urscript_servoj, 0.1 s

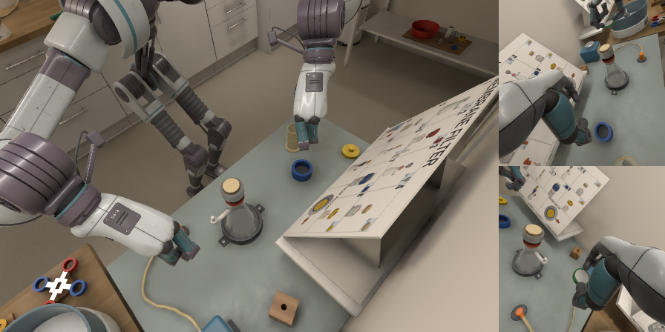R joints 27 67 31 111 74 -86 2, 590 -591 1040, 0 0 -100, 99 14 0, 20, tips 25 30 133, 25 86 136, 8 56 81. L joints 119 18 -84 97 80 -60 16, 692 -211 1024, 0 0 -100, -42 91 0, 25, tips 24 -27 133, 25 -90 135, 9 -55 93. Torso joints 401. Camera 848 -641 1525, -37 47 -80, 86 51 -9
servoj([0.4737, 1.1701, 0.5358, 1.9404, 1.2982, -1.4948, 0.0302]) # right
rq_move(212) # right
set_thumb([0.025, 0.030, 0.133]) # right
set_index([0.025, 0.086, 0.136]) # right
set_middle([0.008, 0.056, 0.081]) # right
servoj([2.0824, 0.3184, -1.4657, 1.7013, 1.4020, -1.0499, 0.2853]) # left
rq_move(201) # left
set_thumb([0.024, -0.027, 0.133]) # left
set_index([0.025, -0.090, 0.135]) # left
set_middle([0.009, -0.055, 0.093]) # left
set_torso([0.401])

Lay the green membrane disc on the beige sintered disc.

servoj([0.5082, 1.2024, 0.4789, 1.9725, 1.3057, -1.4782, 0.0974]) # right
rq_move(243) # right
set_thumb([0.025, 0.033, 0.132]) # right
set_index([0.025, 0.081, 0.134]) # right
set_middle([0.009, -0.055, 0.092]) # left
